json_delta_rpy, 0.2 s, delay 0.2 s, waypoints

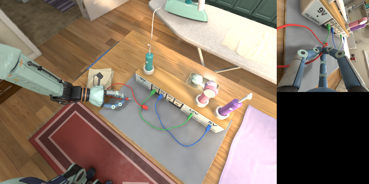R 544 -53 73, 52 -73 -44, -57 -68 45, 3, tips 0 -11 146, 5 3 145, -10 7 147. Base. Camera 364 -270 661, 37 25 -89, 51 -86 -3

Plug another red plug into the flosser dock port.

{"arm": {"position": {"x": 13.3, "y": -10.7, "z": 0.0}, "rotation": {"roll": -0.5, "pitch": -0.6, "yaw": 10.7}, "grip": 0.05, "thumb": {"thumb_x": 1.0, "thumb_y": 17.8, "thumb_z": -10.8}, "index": {"index_x": -14.0, "index_y": -6.0, "index_z": -9.0}, "middle": {"middle_x": 22.0, "middle_y": -19.0, "middle_z": -19.0}}, "base": {"forward": 0.0, "left": -0.3, "turn_left": 0.0}}
